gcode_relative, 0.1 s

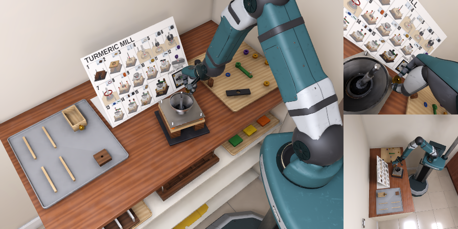R 281 -476 117, 0 0 -100, 40 -92 0, 10, tips 16 30 124, 16 64 126, 6 45 62. Base. Camera 430 361 1029, -6 -62 -78, -99 11 -1

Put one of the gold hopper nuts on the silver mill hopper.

G91 G1 X0.0 Y0.0 Z-0.5 A0.0 B0.0 C0.0 S0.0
